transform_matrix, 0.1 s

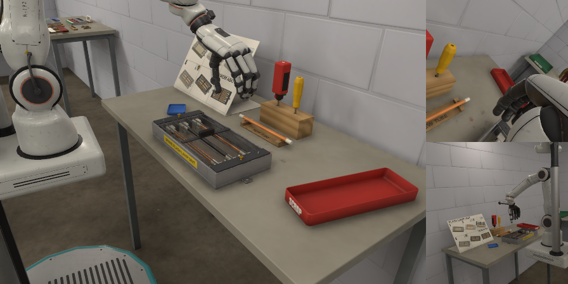R 579 -123 176, 5 -8 -100, 51 -86 10, 84, tips 22 14 176, 30 119 178, 6 119 178, -18 120 173, -39 122 155. Base. Camera 78 -965 506, 41 79 -46, 89 -46 0
matrix: 0.861 0.506 0.050 0.579 0.508 -0.857 -0.084 -0.123 0.001 0.098 -0.995 0.176; gripper: 0.084; thumb: 0.022 0.014 0.176; index: 0.030 0.119 0.178; middle: 0.006 0.119 0.178; ring: -0.018 0.120 0.173; little: -0.039 0.122 0.155
base: 0.000 0.000 0.000

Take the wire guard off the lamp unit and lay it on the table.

matrix: 0.951 0.309 0.025 0.534 0.310 -0.946 -0.100 -0.124 -0.007 0.103 -0.995 0.153; gripper: 0.085; index: 0.030 0.120 0.178
